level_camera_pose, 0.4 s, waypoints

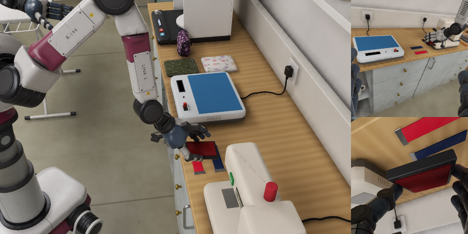R 64 812 824, 63 78 4, 16 -18 97, 66, tips 0 -18 148, 23 61 148, 0 65 147, -23 65 147. L -419 574 1266, 89 23 -40, -37 -14 -92, 126, tips 0 76 145, 23 -74 147, 0 -74 147, -23 -74 147. Camera 920, -1 63 78, 100 1 0
R516703456563578504516482597066t500500500i500500500m500500500r500500500 L395643566589523460463486408126t500500500i500500500m500500500r500500500

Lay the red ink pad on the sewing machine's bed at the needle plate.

R521707416563577508509482598051t500510497i500481503
